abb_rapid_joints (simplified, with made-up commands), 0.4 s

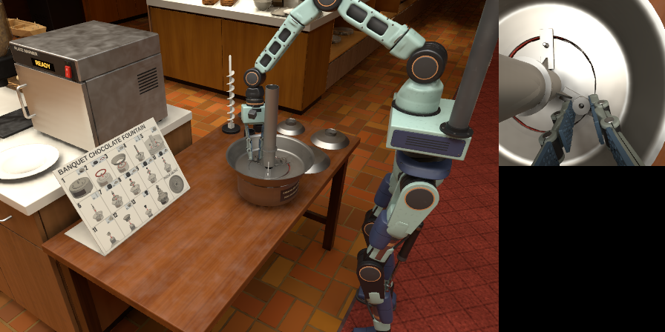R joints 8 58 15 90 0 38 -116, 542 82 141, -10 21 -97, 89 45 1, 24. Torso joints 449. Base. Camera 151 1313 923, 27 -80 -54, -95 -33 1
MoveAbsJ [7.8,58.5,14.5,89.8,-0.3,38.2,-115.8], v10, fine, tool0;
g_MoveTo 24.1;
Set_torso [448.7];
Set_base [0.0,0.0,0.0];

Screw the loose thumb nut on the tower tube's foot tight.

MoveAbsJ [7.8,58.5,14.5,89.8,-0.3,38.2,-115.7], v10, fine, tool0;
g_MoveTo 39.1;
